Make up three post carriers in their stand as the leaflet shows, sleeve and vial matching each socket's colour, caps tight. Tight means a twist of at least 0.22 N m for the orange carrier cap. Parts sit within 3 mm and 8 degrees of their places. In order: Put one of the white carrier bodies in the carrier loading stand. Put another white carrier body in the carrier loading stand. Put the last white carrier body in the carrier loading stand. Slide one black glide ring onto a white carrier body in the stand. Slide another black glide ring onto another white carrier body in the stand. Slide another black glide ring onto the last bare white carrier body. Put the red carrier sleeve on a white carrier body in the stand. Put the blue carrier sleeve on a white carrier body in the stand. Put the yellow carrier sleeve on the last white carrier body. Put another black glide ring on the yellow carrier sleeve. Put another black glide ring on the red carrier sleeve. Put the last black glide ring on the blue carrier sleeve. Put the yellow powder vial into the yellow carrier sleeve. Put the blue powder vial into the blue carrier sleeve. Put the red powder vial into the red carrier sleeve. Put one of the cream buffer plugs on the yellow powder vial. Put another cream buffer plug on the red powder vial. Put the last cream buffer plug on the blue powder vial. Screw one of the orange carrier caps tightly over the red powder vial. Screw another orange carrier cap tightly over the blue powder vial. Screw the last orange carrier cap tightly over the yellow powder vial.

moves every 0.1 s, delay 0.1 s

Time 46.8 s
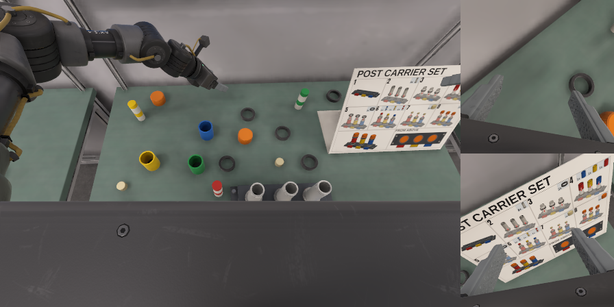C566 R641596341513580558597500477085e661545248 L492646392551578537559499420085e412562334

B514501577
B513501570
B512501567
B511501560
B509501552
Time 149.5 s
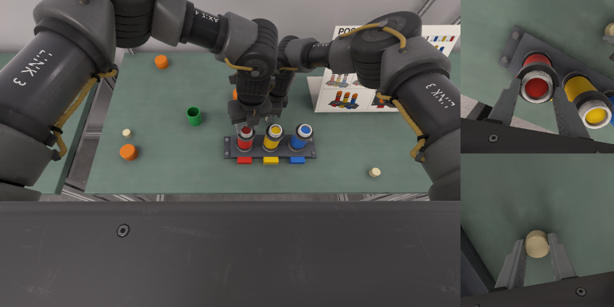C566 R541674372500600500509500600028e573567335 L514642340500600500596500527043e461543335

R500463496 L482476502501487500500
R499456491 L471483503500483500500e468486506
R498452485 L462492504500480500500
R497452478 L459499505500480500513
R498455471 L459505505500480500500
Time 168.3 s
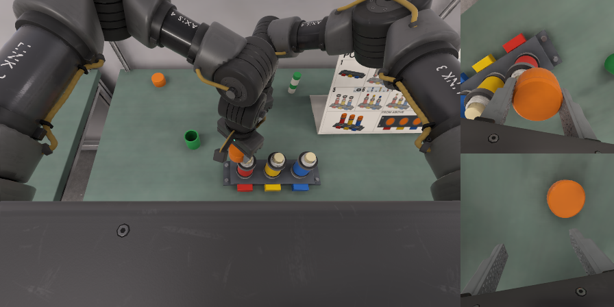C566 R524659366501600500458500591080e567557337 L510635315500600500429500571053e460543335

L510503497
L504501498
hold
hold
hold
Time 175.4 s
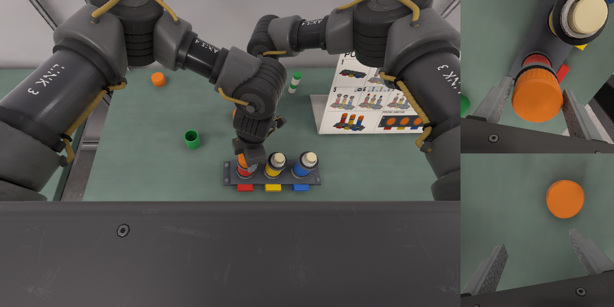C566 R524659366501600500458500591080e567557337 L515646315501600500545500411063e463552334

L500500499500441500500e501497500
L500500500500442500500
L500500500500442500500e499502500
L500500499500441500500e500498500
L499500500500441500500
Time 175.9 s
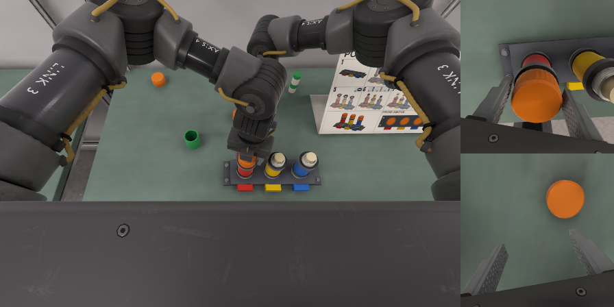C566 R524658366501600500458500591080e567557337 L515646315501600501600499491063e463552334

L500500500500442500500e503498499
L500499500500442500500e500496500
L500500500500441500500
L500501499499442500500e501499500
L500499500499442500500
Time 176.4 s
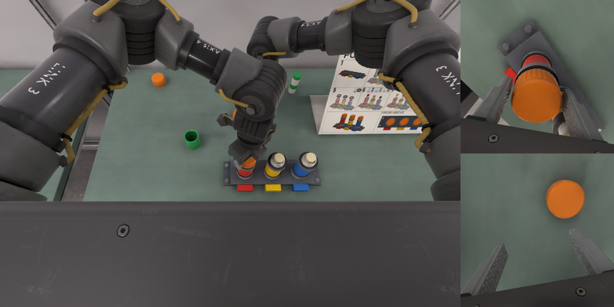C566 R524658366501600500458500591080e567557338 L514646315500600501561499579063e463552335

L500499500500442500500e499502500
L500500499500442500500e500500500
L500500500500442500500e501496500
L500500500500441500500
L500500499500445500484
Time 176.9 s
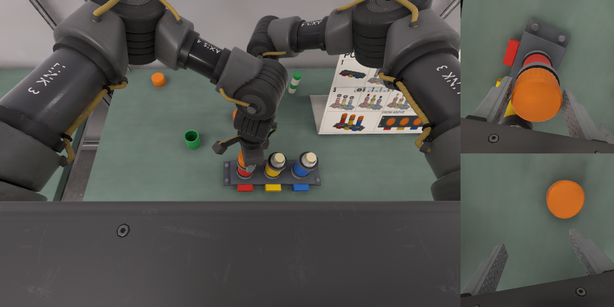C566 R524658366501600500458500591080e568557337 L515646315500600500466500594063e463552334

L500500500500463500500
L499500500500483500500
L500500500
hold
L500500500500500500492
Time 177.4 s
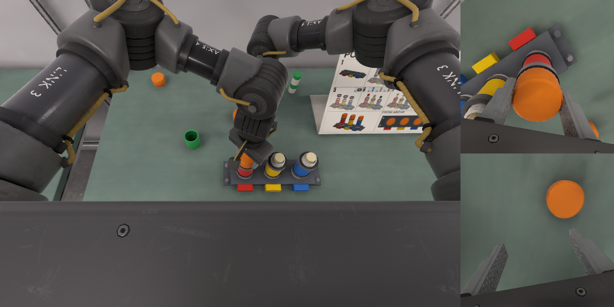C566 R524658366501600500458500591080e568557337 L515646315500600500429500570053e462555334

hold
hold
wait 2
L500500500500522500500
L500500500500545500500e503489500
L500500500500557500500
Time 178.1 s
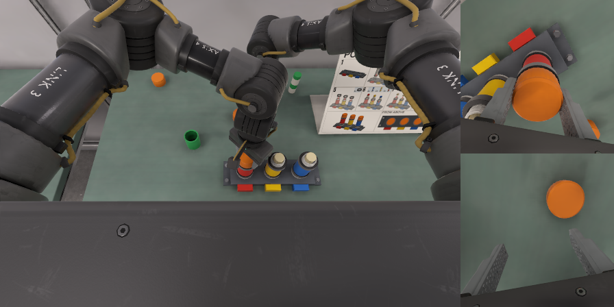C566 R524658366501600500458500591080e568557337 L514646315500600500443500582053e463553334

L500500500500558500500
L500500500501559500500e506487499
L500500500501558500500
L500500500501558500500
L500500501500558500500e506486498
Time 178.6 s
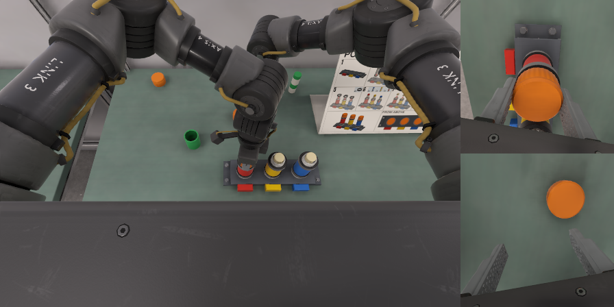C566 R524658366501600500458500591080e568557338 L514646315500600500539500592053e465547334

L500500501500558500500
L500500501501558500500e503494499
L500500500501558500500
L500500501501558500500e502499499
L500500501501558500500e500501500
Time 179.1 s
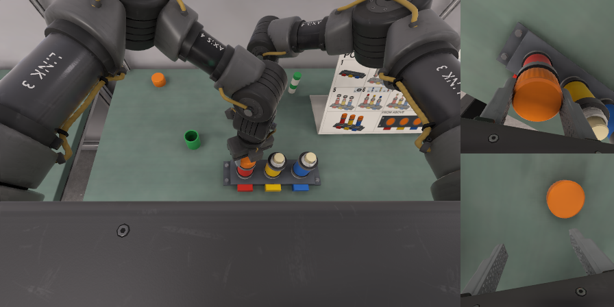C566 R524659366501600501458500591080e567557337 L514646315500600500599500517053e467544334

L500500501501558500500
L500500501501558500500e498503501
L500500500501558500500
L500500500501558500500e501498500
L500500501500559500500e500500500
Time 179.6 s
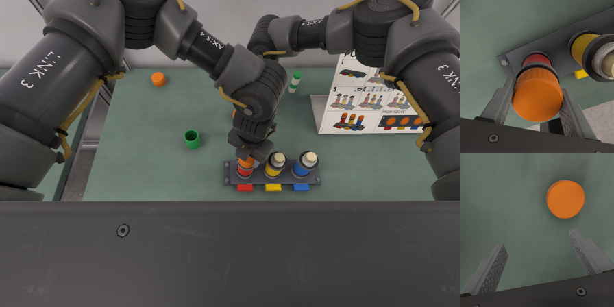C566 R524658366501600500458500591080e568556337 L514645315500600500568500426053e466543334

L500500501501558500500
Re500501500 L500500500501558500500e500501500
L500500500501558500500e499501501
L501500501501558500500
L501500501500558500500e499501501
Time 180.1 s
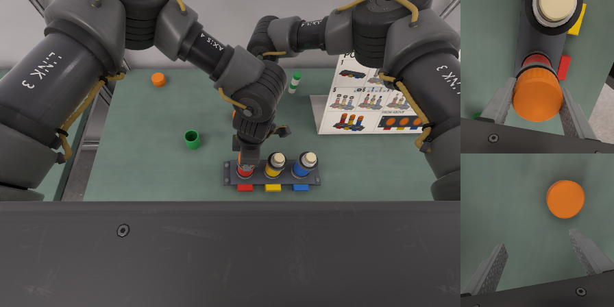C566 R524659366501600501458500591080e568557337 L514646315500600500474500403053e466544334

L501500501501559500500
Re500501500 L500500500501559499500e498504501
L500501500501558499500
L501500500501558499500
L501500500500554500510
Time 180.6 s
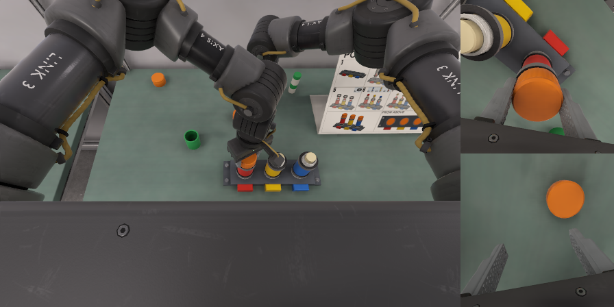C566 R524659366501600501458500591080e568557337 L514647315500600500405500470053e467543333

L501500500500537500500
L501500500500518500500
hold
hold
L499500500
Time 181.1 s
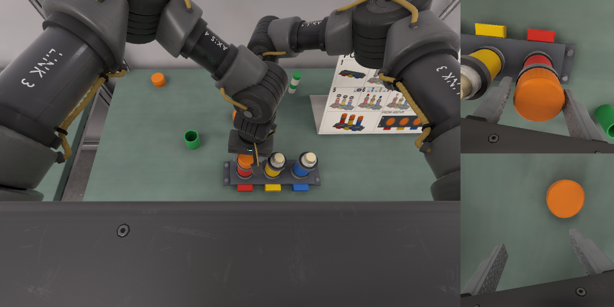C566 R524659366501600500458500591080e567557337 L515647315500600500401500513063e468541333

hold
hold
hold
hold
L500500500500479500500
L500500500500458499500
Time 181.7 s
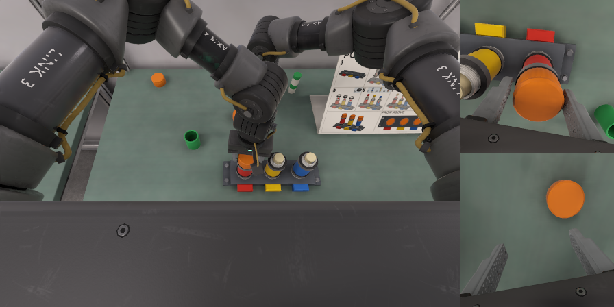C566 R524659366501600500458500591080e568557337 L514647315500600500401500511063e468542333

L500500500500447499500
L499500500500446500500
L500500500500445500500
L500500500500445500500
L500500500500445500500
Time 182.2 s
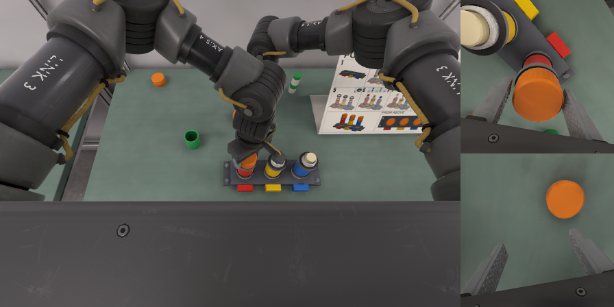C566 R524659366501600500458500591080e568557337 L515647315501600500430500429063e464548334

L500500499500445500500
L500500499500445500500
L500500500500446500500
L500500500500446500500e500501500
L500500500500449500484
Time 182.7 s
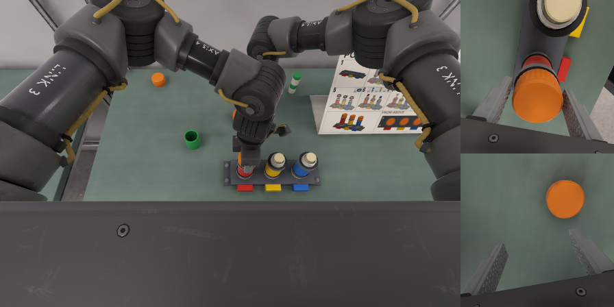C566 R524659366501600500458500591080e568557337 L515647315501600500517500401063e462553335

L500500499500466500500e500499500
L500500500500484500500
hold
L500500500
hold
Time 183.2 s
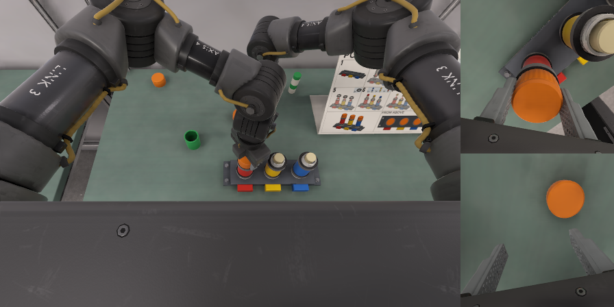C566 R524659366501600500458500591080e568557337 L515647315501600500555500416053e462553335

L500500500500500500492
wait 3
L500500500500521500500
L500500500500542500500
L500500500500554500500
L500500500501554500500
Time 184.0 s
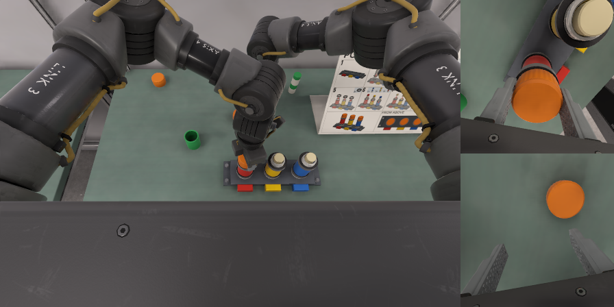C566 R524659366501600501458500591080e568557337 L515647315501600500513500401053e463551335

L500500500501555500500
L500500500501554500500e508484498
L500500501501554500500
L500500501501553500500
L500500501501548500500e501499500
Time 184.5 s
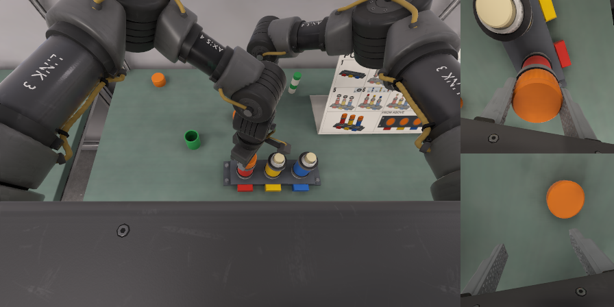C566 R524659366501600501458500591080e568557337 L514647315500600499428500431053e466544334

L500500501501540500500
L500500501501533500500
L500500501500527500500
L501500500500521500500
L501500500500516500500
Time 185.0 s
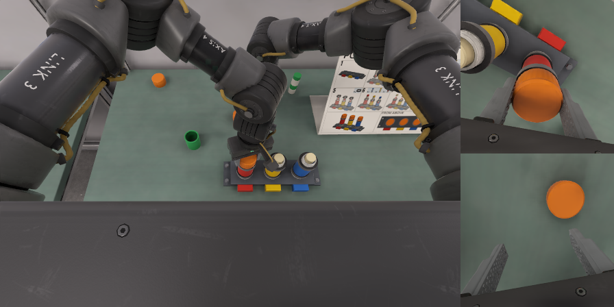C566 R524659366501600501458500591080e568558337 L515648315500600500403500477053e467544333

L500500500500510500500
hold
hold
L500500500500502499514
hold
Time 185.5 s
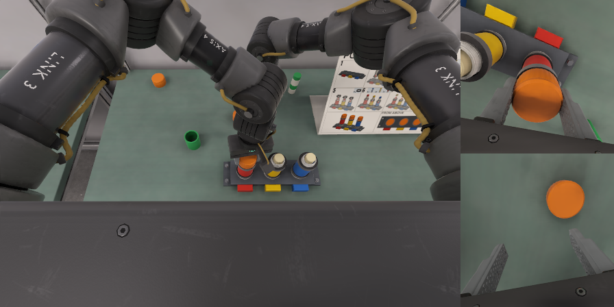C566 R524659366501600500458500591080e567558337 L514648315500600500401500483053e467543333

hold
L500500500500502500500
hold
hold
R492505504 L500487500
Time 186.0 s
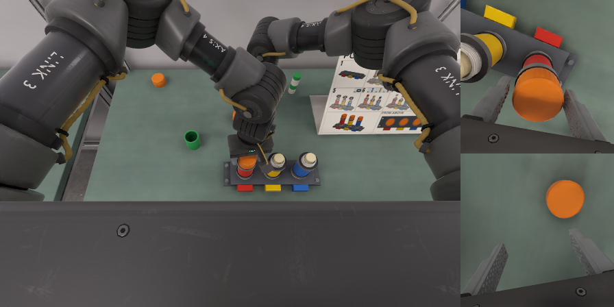C566 R524659366501600500458500591080e567558337 L514648315500600500401500485067e467543333

R484510509 L499475500500499500500
R476515513 L494465500500494500500
R473516516 L485465500500489500500
R475514514 L472474501500484500500
R481510511500500501500 L461487501500481500500
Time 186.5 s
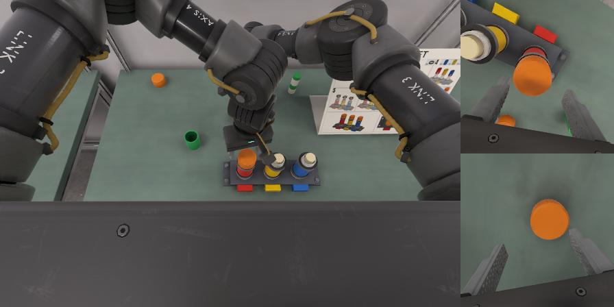C566 R514666372501600500458500591080e551565335 L509633316500600500404500472067e460532334

R490506506 L455497501500480500500
L454503501500479500513
L455507501499479501500
L455509501499480501500
L454510502500480500500
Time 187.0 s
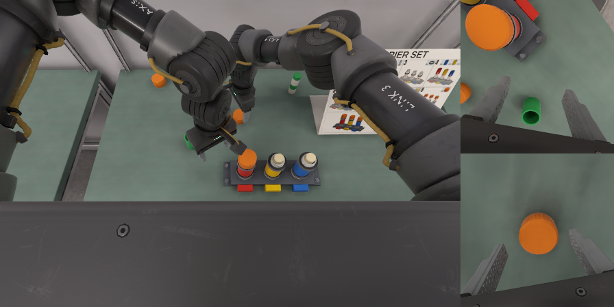C566 R511667373500600500458500591080e547566334 L487635316500600500420500441067e439534338

L453510501500479500500
L454510502500479500500
L454509502500480501500
L455509501500480501500
L455509501500479501500
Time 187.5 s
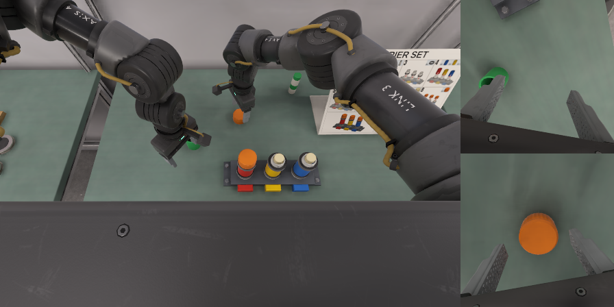C566 R511667373500600500458500591080e547566334 L464639317500600500446500416080e415539336

L454510501500479500500e451506485
L453510502500479500500
L454509501500480500500
L455509501500480500500
L455510501500480500500e449515471
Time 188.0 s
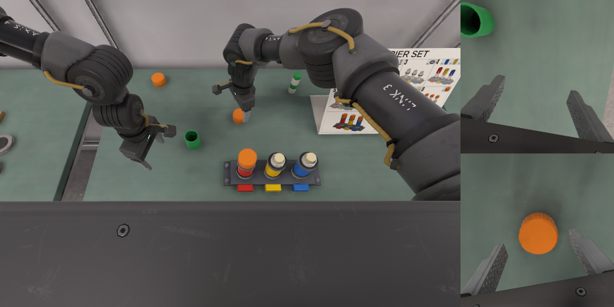C566 R511667373500600500458500591080e548566334 L441644318500600500479500402080e390542326

L455509502500479500500e450515468
L454509502500479501500
L453509502500479501500
L454510501500479500500
L455510501500479500500e463513459
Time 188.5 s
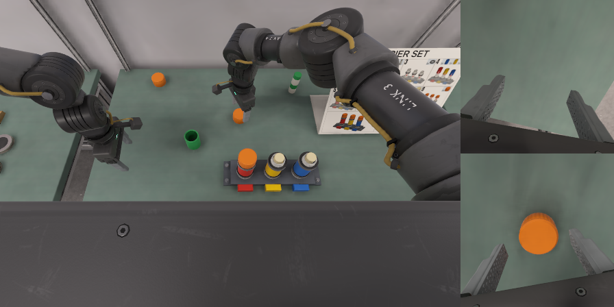C566 R511667373500600500458500591080e548566334 L418648319500600500515500401080e367546309

L454510501500480500500
L453509501500480501500
L454509502501479501500
L455509502500479500500
L455509502500480500500
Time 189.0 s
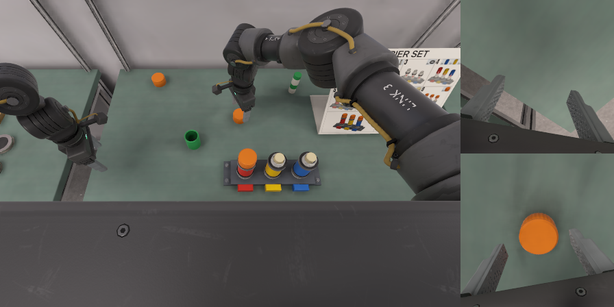C566 R511667374500600500458500591080e548566334 L395653320500600499549499413080e354551290

L455509502500480500500
L456509501500480501500
L457509501500480501500
L464507501501484501500
L472505501501487500500e496500490
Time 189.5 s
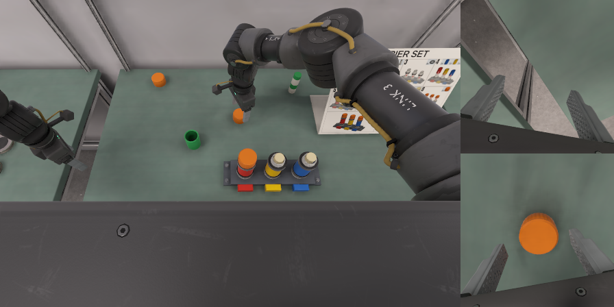C566 R512667374500600500458500591080e548566334 L374658321500600499575500433080e349552279

L485503500500493500500e498499495
Le500499500
hold
hold
hold
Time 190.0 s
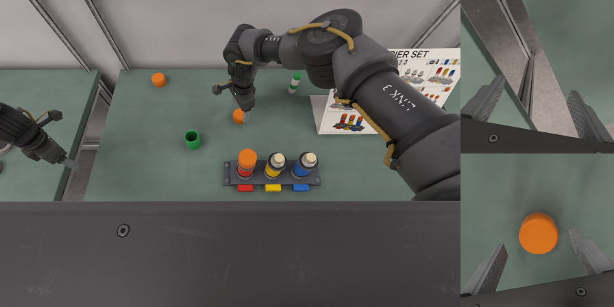C566 R511667374500600500458500591080e547566334 L370659321500600499579500438080e348552278

R500504501
R500510502
R500517501
R500520500
R500519500
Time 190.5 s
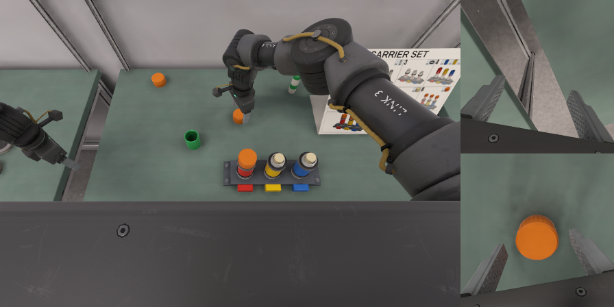C566 R511673374500600500458500591080e544571332 L370659321500600499579500438080e348552278

R500515500501499500460
R500509500501499500460
R500504500500500499460
R500501500500501500460
R500500500500500500460
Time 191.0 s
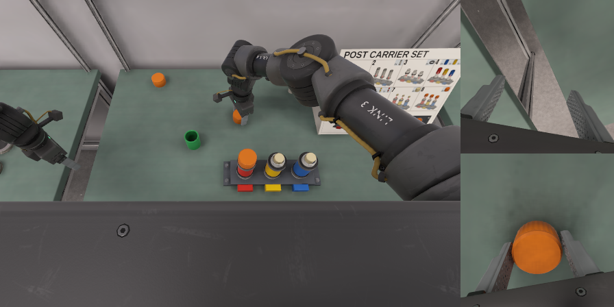C566 R511677374500600500458500591053e541575330 L370659321500600499579500438080e348552278

R501500500500500500490
R501500500500500500490
R501500500500500500490
hold
R500500500
hold
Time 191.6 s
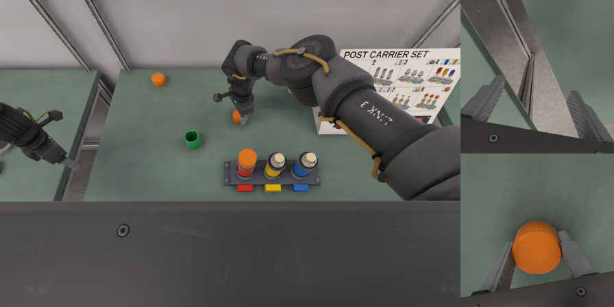C566 R511677374500600500458500591053e541575330 L370659321500600499579500438080e348552278

hold
R500490499500497500500
R499478496500493500500
R498469490500488500500
R496469480500484500500
R493473470500482500500
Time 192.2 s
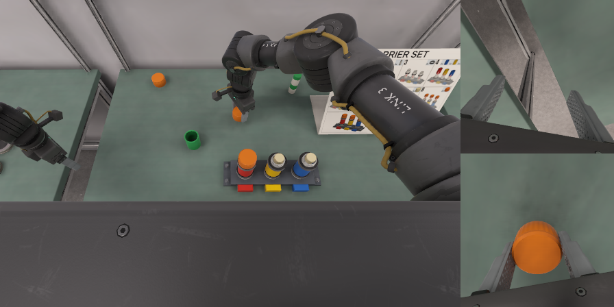C566 R510667370500600501445500583053e549564334 L370659321500600499579500438080e348552278

R491480464499482500500
R491486462499482500500
R491489463499483500500
R492492468499486500500
R494495476499490500500
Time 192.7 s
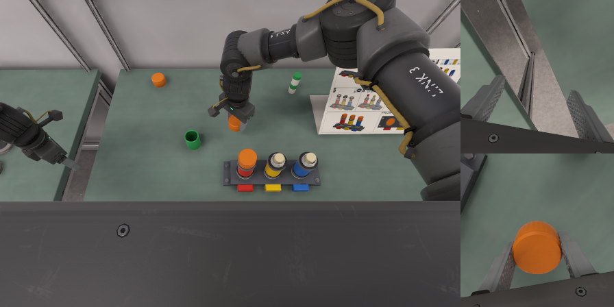C566 R506660353500600501423500564053e554556337 L370659321500600499579500438080e348552278

R497497486500494500500
hold
hold
R500500501499500500500
hold
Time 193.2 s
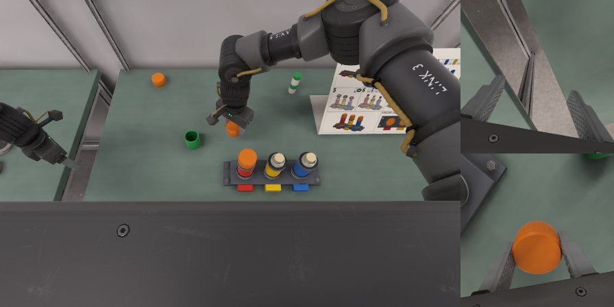C566 R505659349500600500420500560053e554555337 L370659321500600499579500438080e348552278

hold
hold
B501500497
B502500488
B503500475
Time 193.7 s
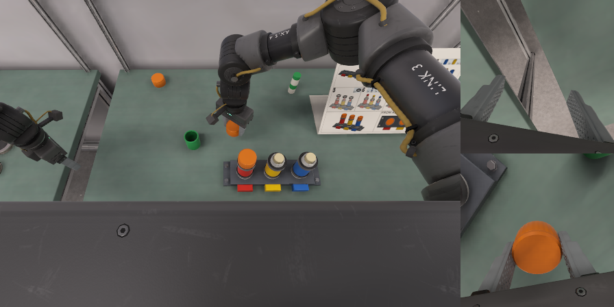C565 R505659350500600500420500559053e554555337 L370659321500600500579500438080e349552279

R502501501 L501500502 B504500462
L502499502 B505500450
L503499502 B506500441
R502500500 B506500433
B507499426
